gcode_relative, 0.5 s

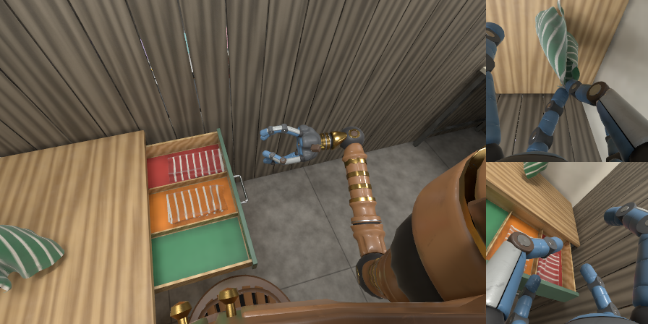R 554 -224 1069, 22 97 -14, 97 -22 0, 48, tips 0 -22 179, 80 0 179, 0 45 179, -80 0 179. L 425 606 1343, 18 20 -96, -81 58 -3, 0, tips 0 10 181, 116 0 177, 1 -9 181, -115 0 177. Base. Head -15 57. Camera 101 -16 1738, 52 -14 -84, -26 -97 0

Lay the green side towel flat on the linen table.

T2 G91 G1 X25.6 Y-17.9 Z-0.6 A-0.2 B-0.3 C-2.0 S0.0
M100 (base) 0.0 0.0 2.4
